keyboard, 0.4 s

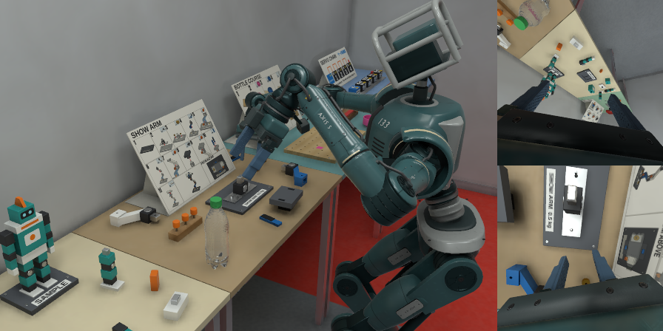R 5 760 1716, -9 98 -17, -98 -6 20, 45. L -13 456 1010, -55 82 -14, 24 0 -97, 110. Base. Camera 861, 0 42 91, 100 0 0

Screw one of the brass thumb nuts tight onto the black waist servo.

R> d20 f20 w81 i8 q18 l2
